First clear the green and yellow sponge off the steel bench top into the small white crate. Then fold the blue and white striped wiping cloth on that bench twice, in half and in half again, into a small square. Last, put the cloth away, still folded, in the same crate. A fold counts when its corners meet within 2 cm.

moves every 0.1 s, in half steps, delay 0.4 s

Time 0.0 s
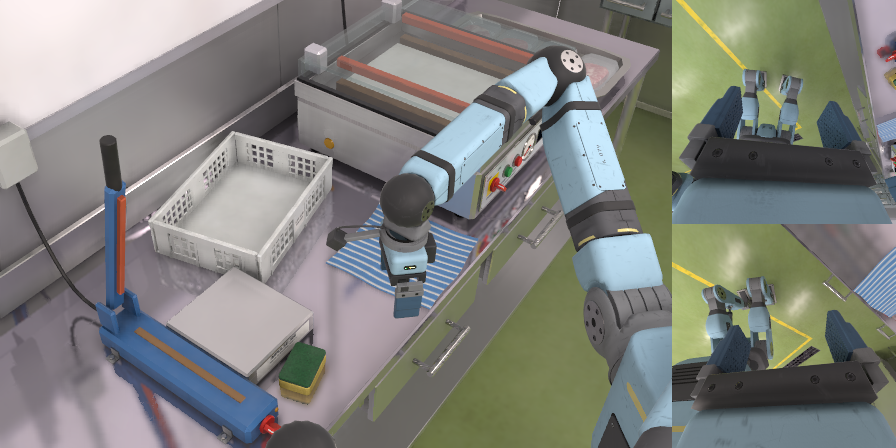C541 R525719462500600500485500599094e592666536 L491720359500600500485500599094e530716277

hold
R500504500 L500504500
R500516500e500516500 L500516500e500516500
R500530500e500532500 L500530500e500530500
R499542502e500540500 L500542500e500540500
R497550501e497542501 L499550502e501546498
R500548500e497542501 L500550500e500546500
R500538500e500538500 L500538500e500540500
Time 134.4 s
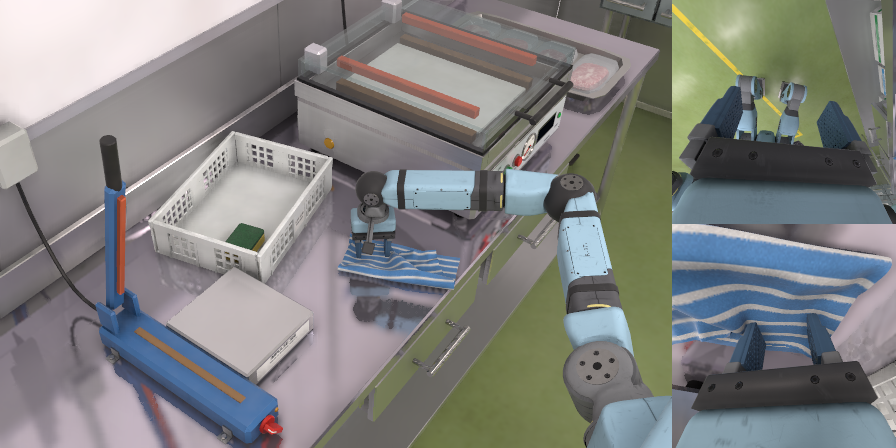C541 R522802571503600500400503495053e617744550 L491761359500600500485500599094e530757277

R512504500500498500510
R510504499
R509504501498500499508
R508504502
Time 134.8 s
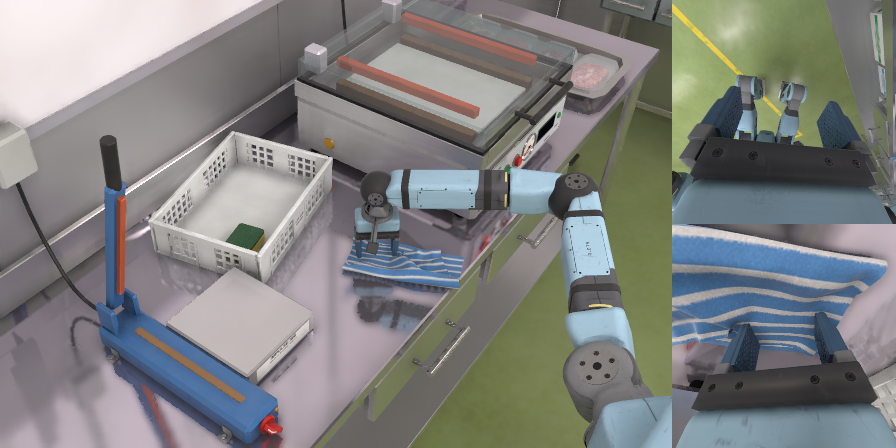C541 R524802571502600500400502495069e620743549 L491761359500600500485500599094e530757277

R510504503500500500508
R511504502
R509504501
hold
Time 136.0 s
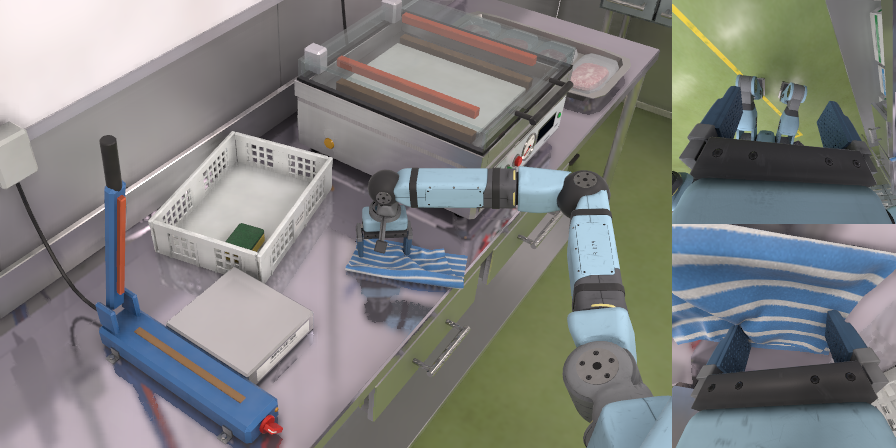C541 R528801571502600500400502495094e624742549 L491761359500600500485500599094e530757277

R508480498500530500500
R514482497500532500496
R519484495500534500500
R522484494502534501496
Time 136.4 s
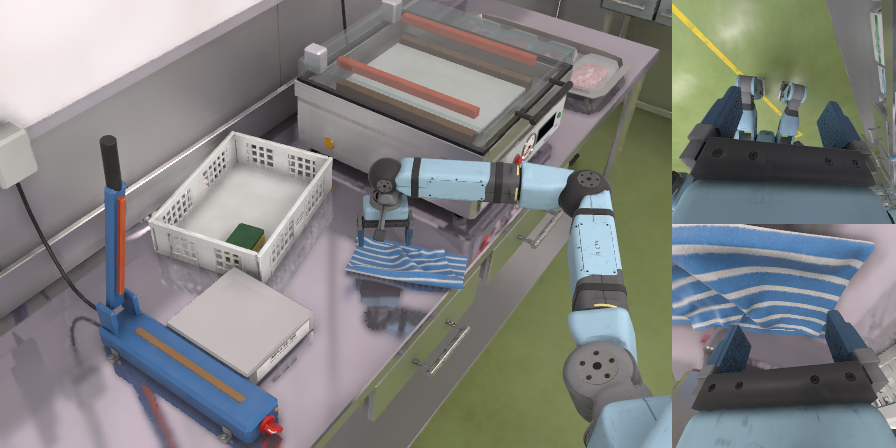C541 R528793571502600500400502501094e624741548 L491761359500600500485500599094e530757277

R525486494502532501500
R525488494499532502497
R526490495499534502500
R528492496500534500497
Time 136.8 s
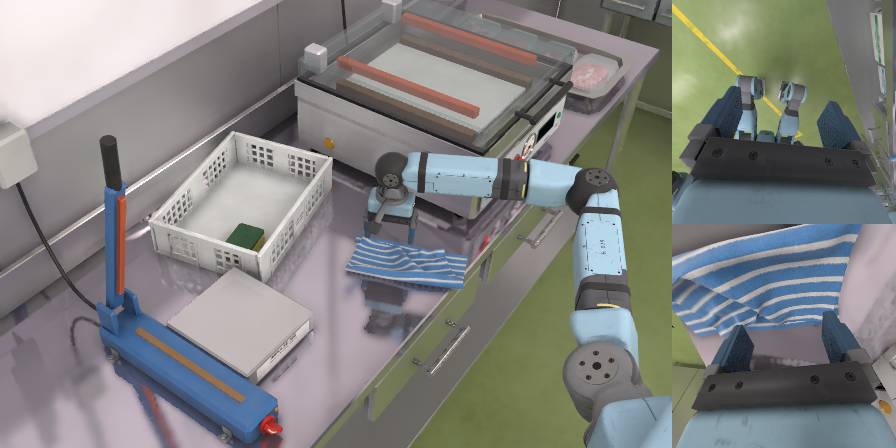C541 R532789570502600500404502527081e627739548 L491761359500600500485500599094e530757277

R527494498500534500500
R524496495500532500497e523496493
R523498497500532500500
R523500497500534500497
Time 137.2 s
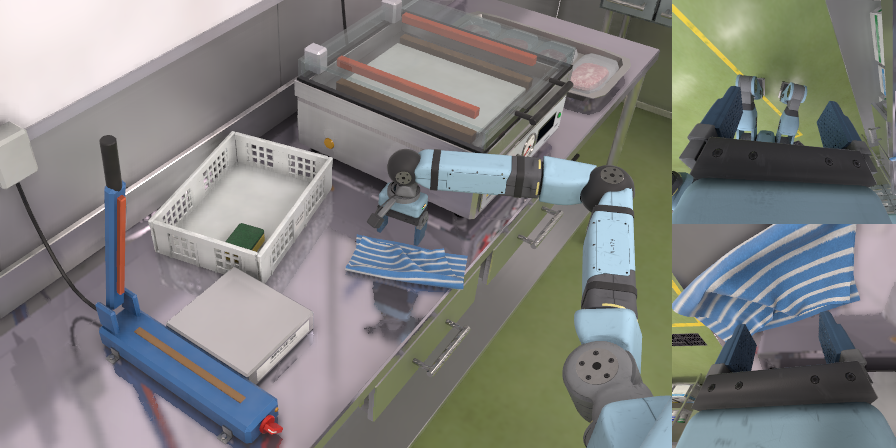C541 R537786569501600500414501551076e634736546 L491761359500600500485500599094e530757277

R523500497500534500500
R520500498500534500496
R520502498500534500500
R522502499500532500497
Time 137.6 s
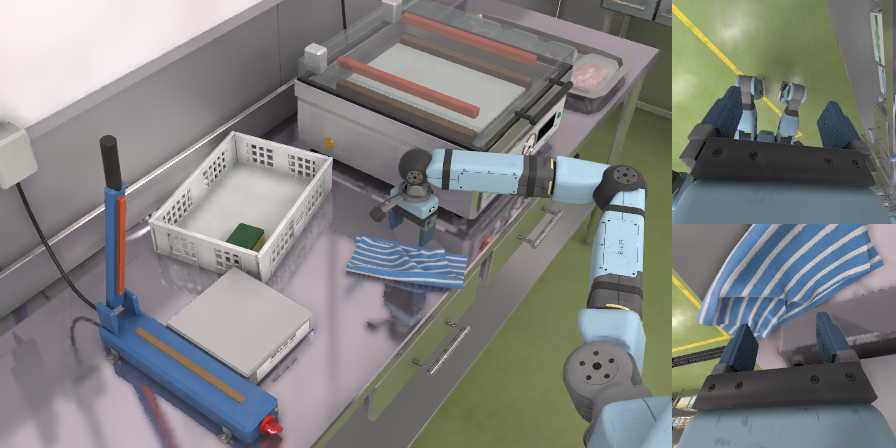C541 R543785568500600500430500571070e639734544 L491761359500600500485500599094e530757278

R523502497500532500500
R521502496500534500497
R520504498500534500500
R522504499498532499497
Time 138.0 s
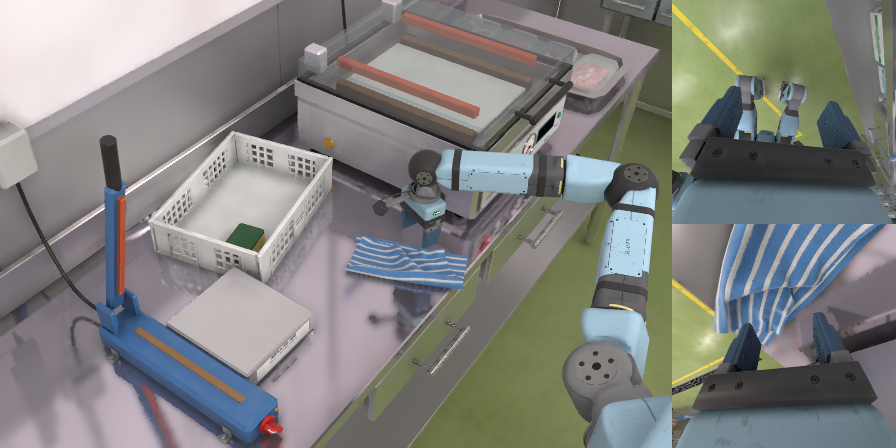C541 R548786568500600500454500589063e644731542 L491761359500600500485500599094e530757278

R522504499498532499500e517496494
R522506499500534500497
R522510499500534500500
R522510499500532500500
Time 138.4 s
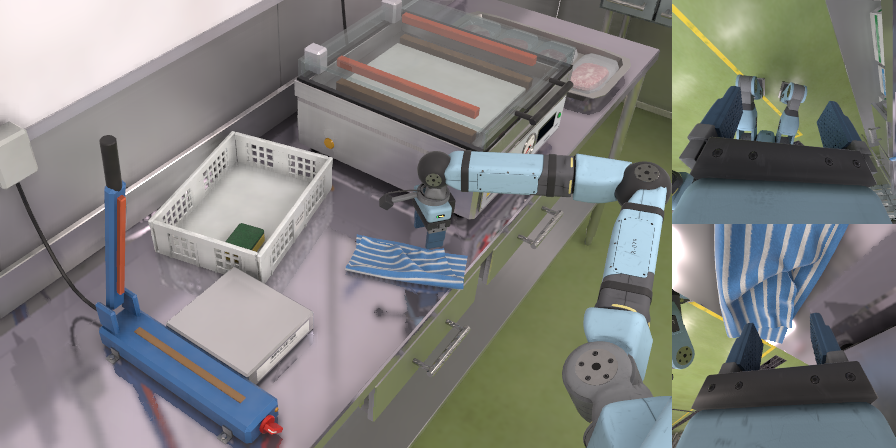C541 R553786567500600500478501598057e648729539 L491761359500600500485500599094e530757278

R517508499500526500500
R513506498500518500500
R505504499501510498500
R500502500501502498503
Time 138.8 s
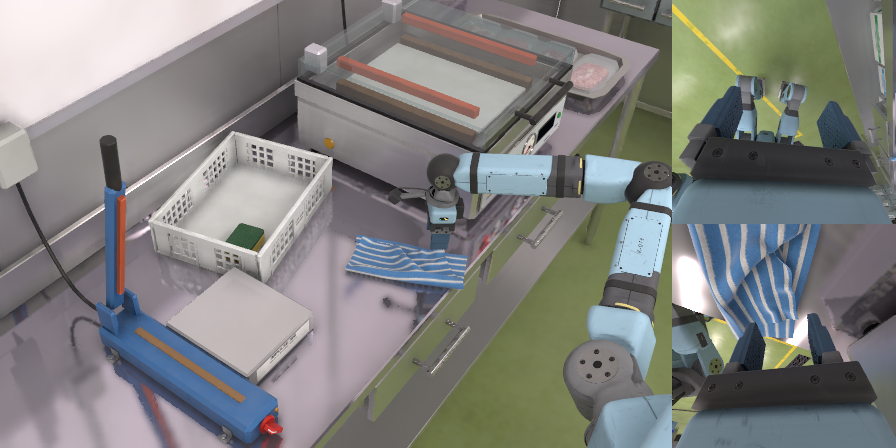C541 R557788567500600499501501600054e651728538 L491761359500600500485500599094e530756277

hold
R500500500500500500495
hold
hold
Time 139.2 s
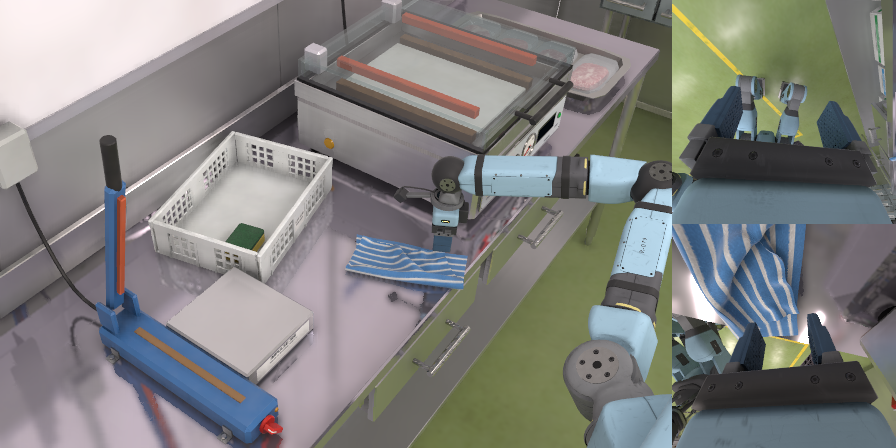C541 R559789567501600500514500599054e653726537 L491760359500600500485500599094e530756277

R496498500500492500505
R491496499499484502500
R486496501499476502500
R481496500500468500500
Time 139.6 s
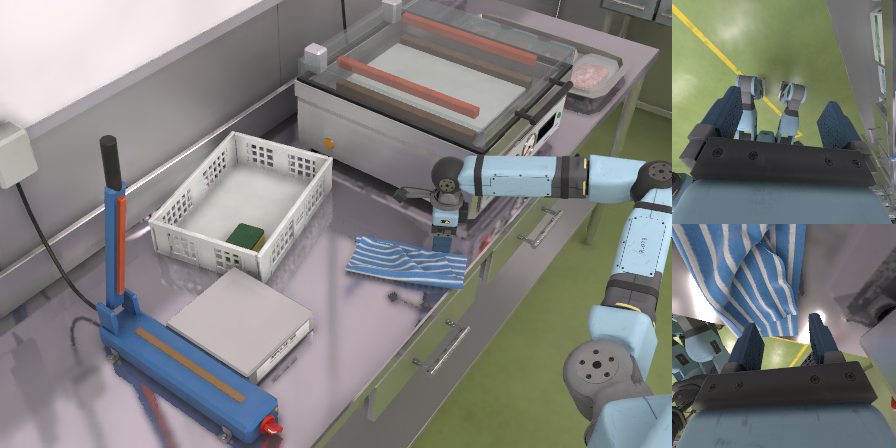C541 R559789567501600500513500599057e653726537 L491761359500600500485500599094e530756277

R481496500500466500500
R481496500500466500500
R481498500500464500500
R481498500500464500504e488516509
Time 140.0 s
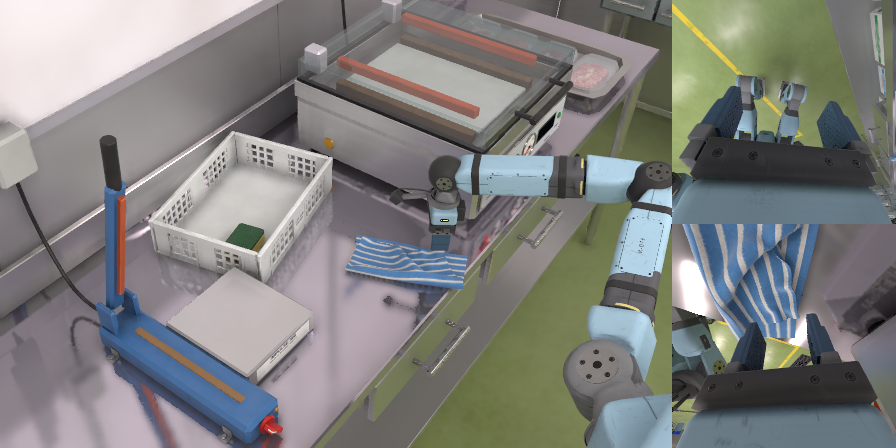C541 R556788567500600500495500600052e651728538 L491760359500600500485500599094e530756277

R482498499502466501500
R484498500502466501500
R486498501500466500500
R484500500499466502500
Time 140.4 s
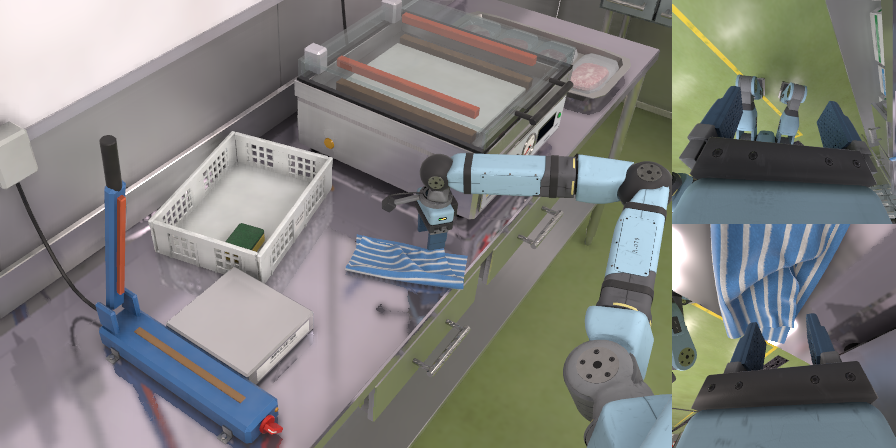C541 R553788567500600500471501596052e649729540 L491761359500600500485500599094e530756277

R484502500499466502500
R486500501500466500503
R486500501500466500500
R484500500500466500497
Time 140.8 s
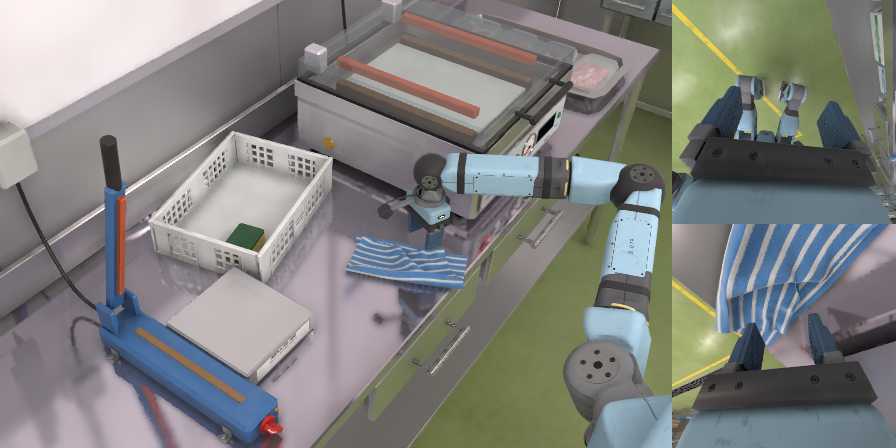C541 R549787567500600500447500585056e646732541 L491760359500600500485500599094e530756277

R484502500500466500500
R486504501500466500500
R487506499502466501500
R487506499502466501500
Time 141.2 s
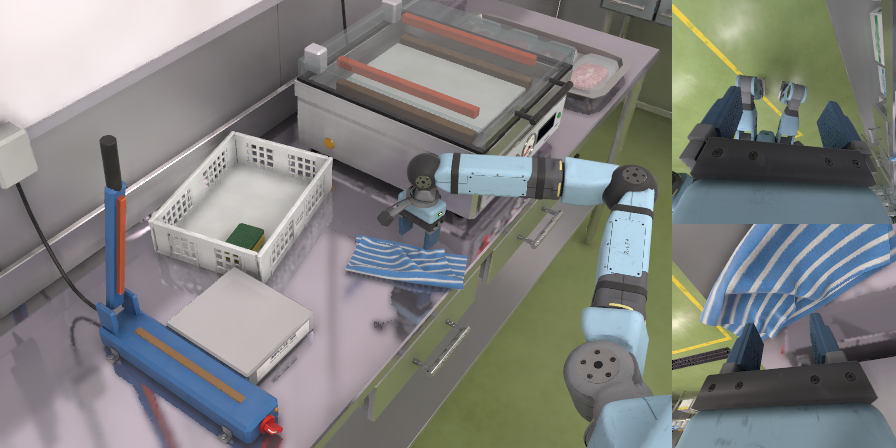C541 R546787567500600499426500567059e643733543 L491761359500600500485500599094e530756277

R487506499500466500500
R488508500500466500500e490514506
R488510500500466500500
R491512499500468500500
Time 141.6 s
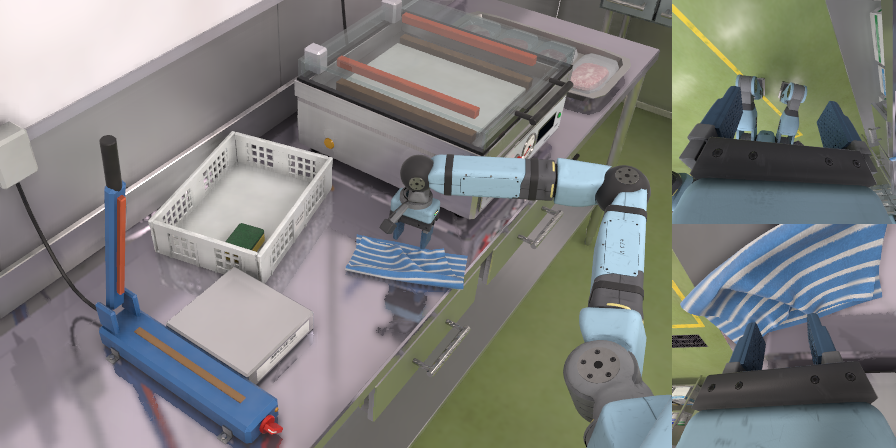C541 R542788566499600500411500545054e640735544 L491761359500600500485500599094e530756277

R496514500500470500500
R498518499500472500500
R500530500500484500500
R499540502
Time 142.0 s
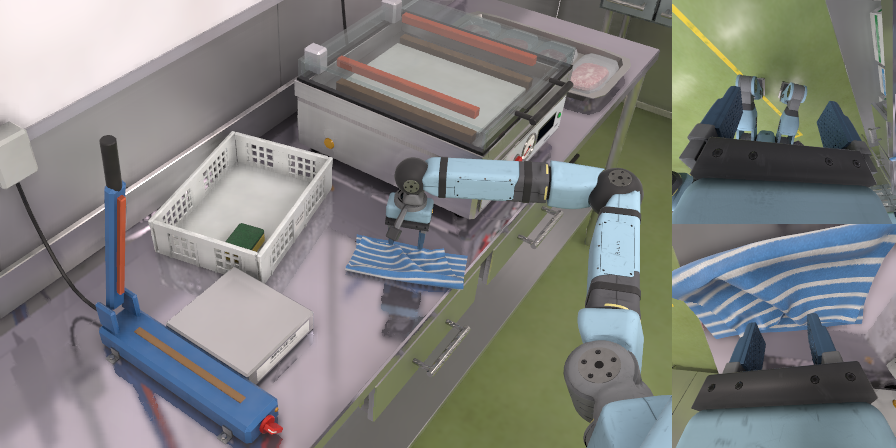C541 R539791566500600500401500517054e637738545 L491761359500600500485500599094e530757277

R500538500
R500528500
R500516500
hold
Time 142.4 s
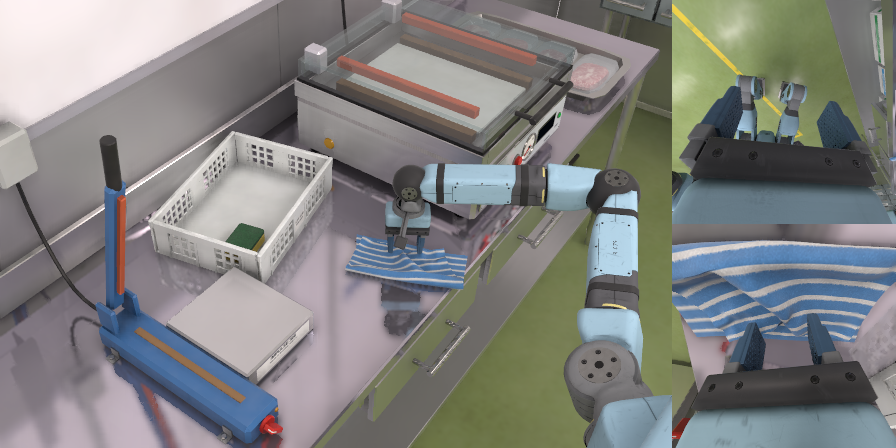C541 R539796566500600499400500504054e637738546 L491761359500600500485500599094e530757277

hold
hold
hold
R501504498
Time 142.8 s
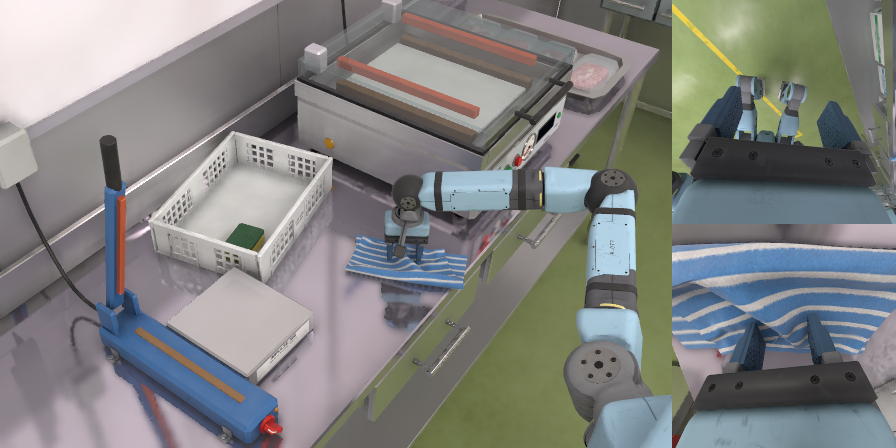C541 R539801567500600500400500504054e636738546 L491761359500600500485500599094e530757277

R501508498
R500508500
R497506501
R498508499
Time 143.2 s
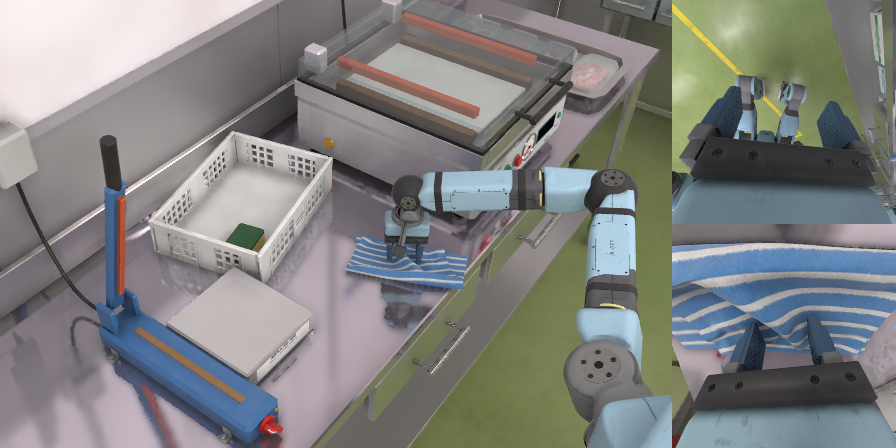C541 R539801566500600500400500504054e636738546 L491761359500600500485500599094e530757277

hold
hold
hold
R500508500
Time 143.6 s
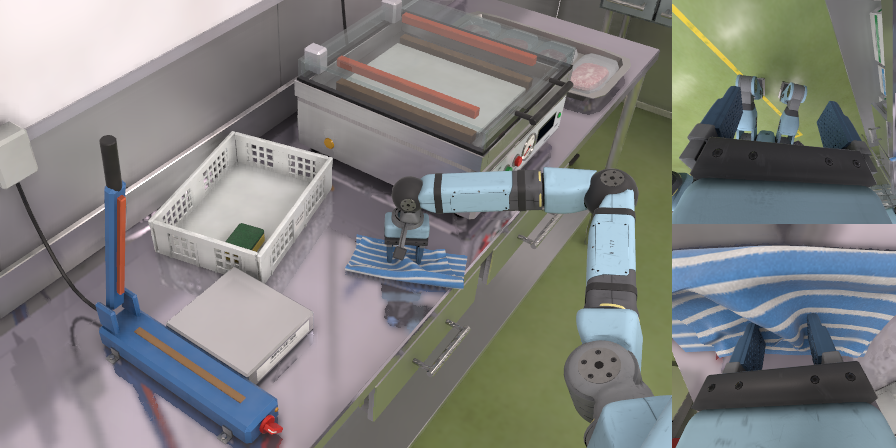C541 R539802566500600500400500504054e636738546 L491760359500600500485500599094e530757277

hold
hold
hold
hold
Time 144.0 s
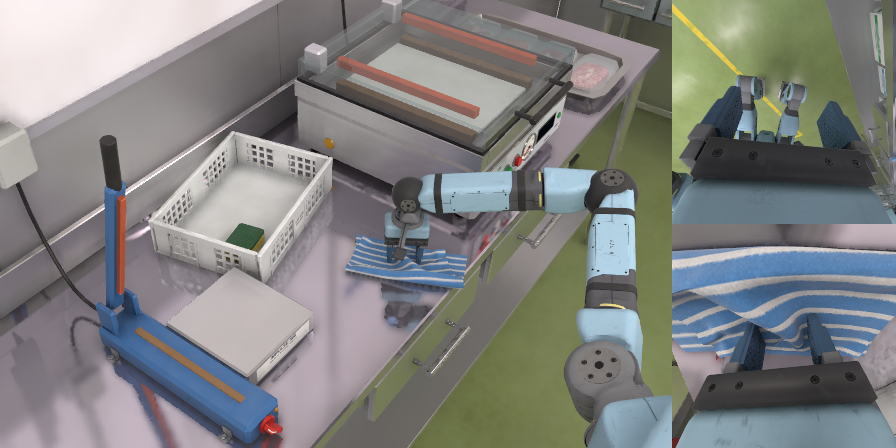C541 R539802566500600500400500504054e636738546 L491761359500600500485500599094e530757277

R497508501500500500504
hold
R496508500499500502504
R496508500
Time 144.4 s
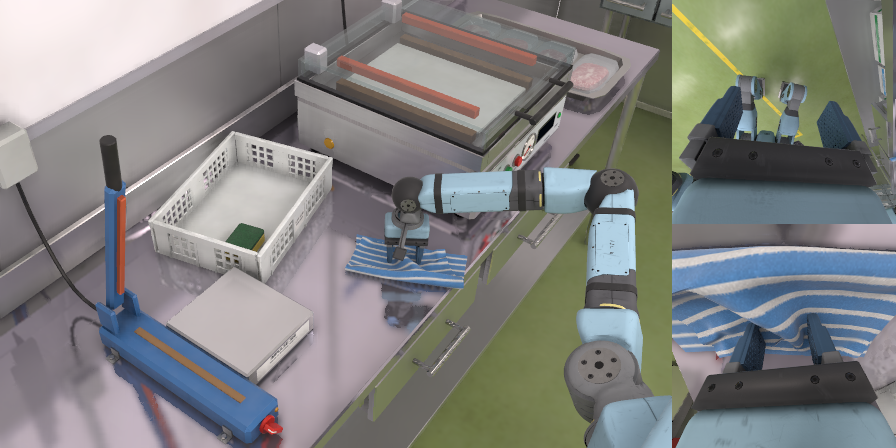C541 R539802566500600500400500504054e636738546 L491761359500600500485500599094e530757277

R495508501500500500504
R493508500
R495508501499500502503
hold
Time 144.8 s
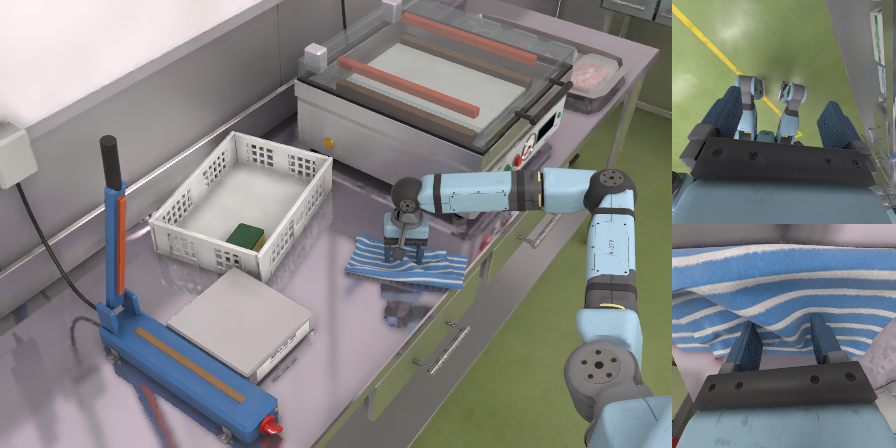C541 R539802566499600500400499504061e635738546 L491760359500600500485500599094e530757277

R497508501
hold
hold
hold
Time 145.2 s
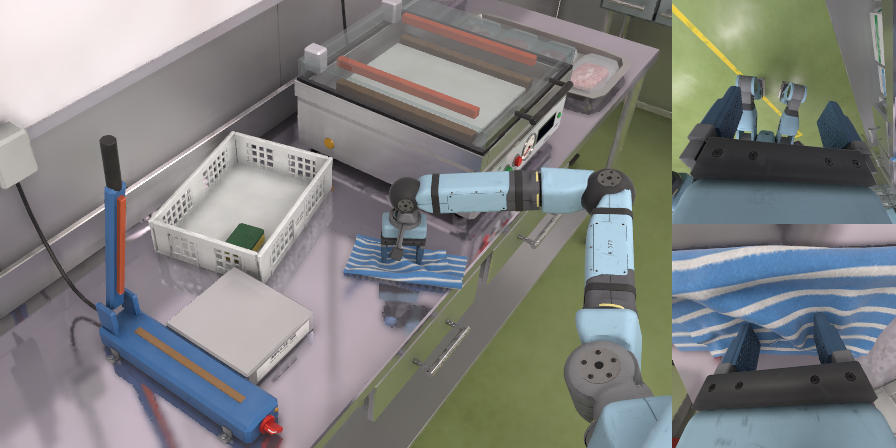C541 R538802566500600500400500504067e634739546 L491760359500600500485500599094e530757277

R499510502498500499500
hold
R499508502
hold
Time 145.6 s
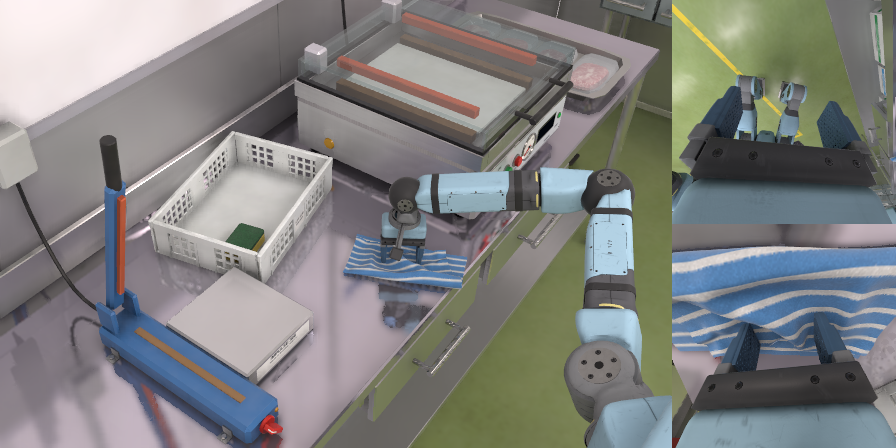C541 R538802566500600500400500504068e634739546 L491760359500600500485500599094e530757277

hold
hold
hold
hold
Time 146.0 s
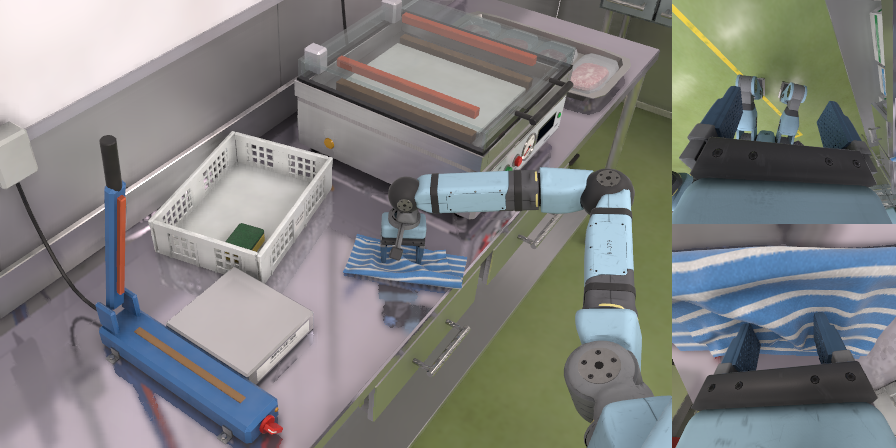C541 R538802566500600500400500504067e634739546 L491760359500600500485500599094e530757277

R499510502499500497500
hold
R500508500
hold
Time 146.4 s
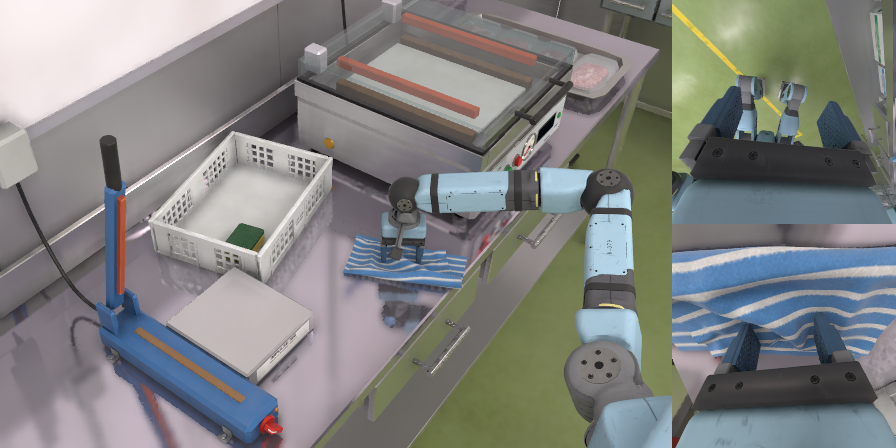C541 R538802566500600500400500504067e634739546 L491760359500600500485500599094e530757277

R502510501499500497505
hold
R504508500499500497510
R507508500
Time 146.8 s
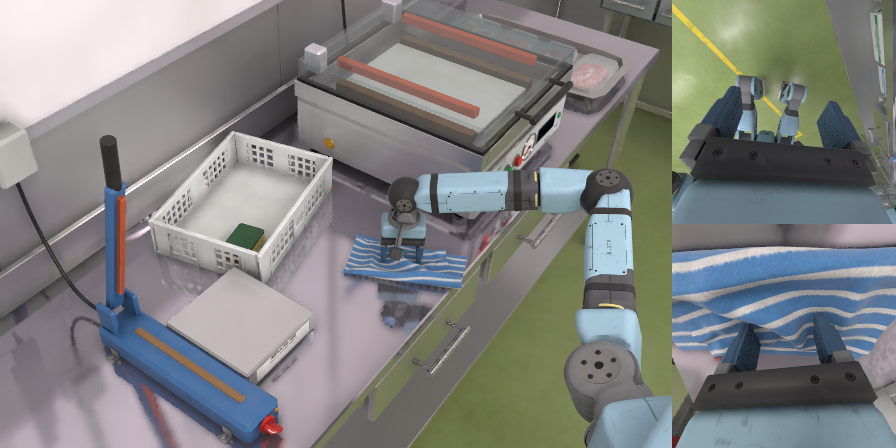C541 R538802566501600500400501504067e634739546 L491760359500600500485500599094e530757277

R509510501499500497514
R508508502
R506508501499500497505
R506510501
